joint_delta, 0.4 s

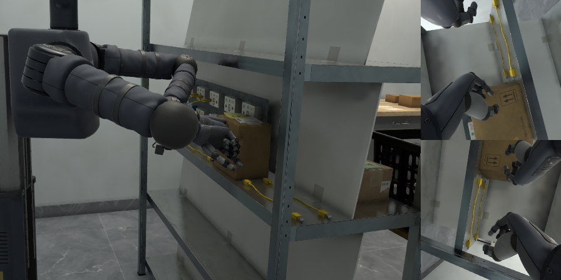R joints 74 34 -99 129 6 -86 28, 506 -87 119, 67 -47 -58, 57 82 0, 12, tips 15 27 124, 15 66 126, 6 44 74, -10 40 66, -21 39 59. L joints 87 27 -112 126 20 -106 53, 494 143 117, 41 71 -57, -87 50 0, 12, tips 15 -27 125, 15 -66 126, 7 -43 74, -10 -40 66, -22 -39 60. Torso joints 755. Base. Camera 337 -1298 453, 8 97 -21, 100 -7 5

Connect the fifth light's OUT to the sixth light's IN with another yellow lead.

R477468522362505486532499t500500500i500499500m500500500r500500500l501500499 L492490498476493514498499t500500500i500500500m500500500r500500500l500500500 B500500500
